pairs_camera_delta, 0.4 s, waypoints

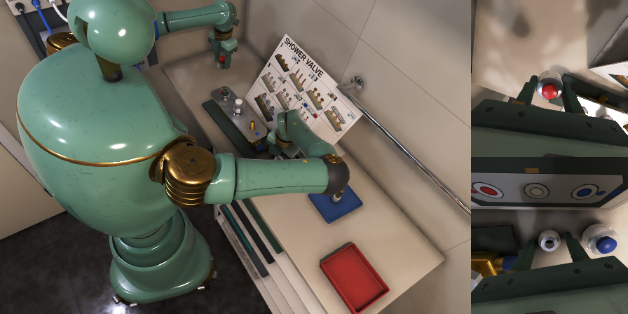R 155 10 1138, -6 55 83, 70 62 -36, 58. L -53 -377 1246, -6 55 83, 70 62 -36, 47. Base. Camera 1762, 6 -55 -84

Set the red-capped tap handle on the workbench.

R: position x=+0 y=+0 z=+0 | L: position x=-29 y=-14 z=+67 rotation rx=+0.3 ry=+0.1 rz=-0.1 grip=-10 | base forward=+0 left=+0 turn_left=+0.0
